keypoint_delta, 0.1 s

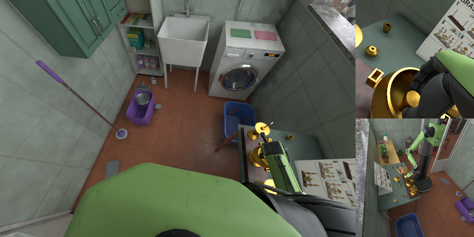R 517 712 139, 0 100 3, 100 0 -7, 32, tips 16 22 124, 21 70 125, 7 69 124, -10 40 64. Base. Camera 886, 0 88 48, 100 0 0

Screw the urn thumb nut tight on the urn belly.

R498499499501502487509499513t500501500i503500500m500506502r500500502 B500500500
